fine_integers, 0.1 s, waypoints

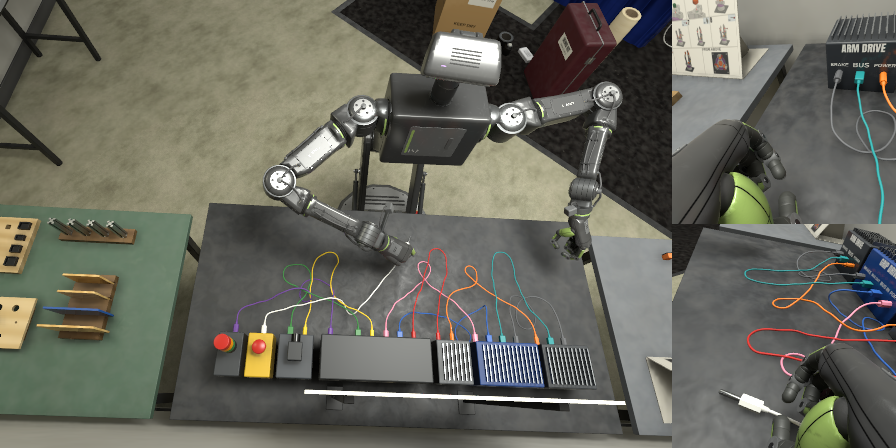R 347 -55 53, -32 19 -93, 48 88 1, 5, tips 18 33 107, 18 62 108, 6 43 74, -10 41 66, -21 39 59. L 367 452 116, 24 -30 -92, -78 -63 0, 5, tips 18 -32 107, 18 -61 108, 7 -44 74, -10 -40 66, -22 -39 60. Base. Camera 790 -334 1258, -40 5 -92, -1 100 6
34679,-5525,5322,-6870,-26838,-1498,467,1771,3274,10663,1824,6163,10820,630,4320,7412,-960,4067,6559,-2105,3948,5928,36672,45234,11617,26384,-12642,5255,539,1797,-3202,10683,1816,-6097,10768,651,-4385,7373,-999,-4009,6566,-2153,-3893,5959,0,0,0

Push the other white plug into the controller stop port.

34551,-5172,2951,-6589,-26822,-1476,528,1756,3252,10669,1737,6121,10736,627,4354,7382,-963,4072,6542,-2160,3958,5853,36610,45130,11674,26444,-12679,5250,615,1815,-3192,10730,1812,-6075,10765,647,-4370,7219,-1003,-4000,6567,-2095,-3904,5898,20,4,5
